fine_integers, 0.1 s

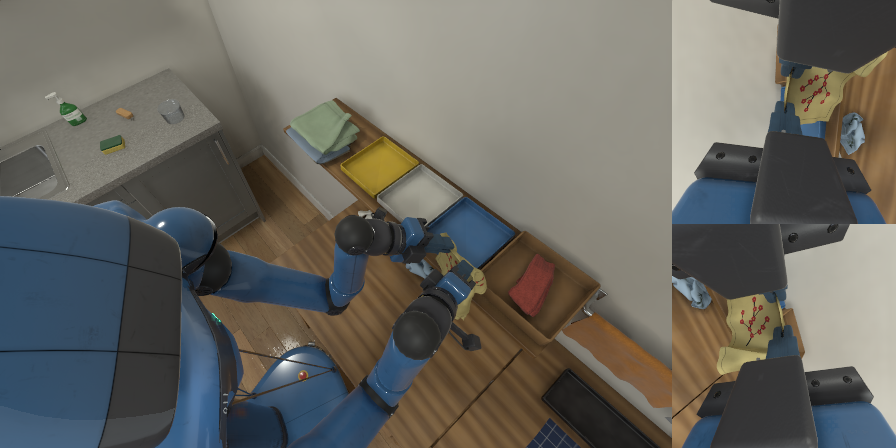R 571 -5 484, 81 40 -43, 47 -1 88, 2. L 571 61 483, 85 -26 -45, -47 0 -88, 2. Base. Camera 260 -185 1138, 15 52 -84, 91 -41 -9
57073,-508,48393,14330,18308,13227,212,57087,6052,48321,-14825,17397,-11815,229,0,0,0

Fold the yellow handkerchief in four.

56940,-498,48359,14312,18349,13144,1612,56953,6049,48278,-14824,17388,-11817,123,-1,-4,-1
